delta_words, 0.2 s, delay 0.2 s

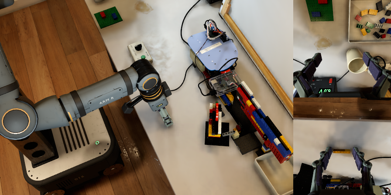R -47 887 531, 16 98 7, -38 0 92, 59. L -171 770 1145, 0 100 0, -38 0 93, 106. Camera 907, -10 83 56, 99 11 0

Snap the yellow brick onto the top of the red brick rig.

R right 0 close 30 L right 0 tipaway 0
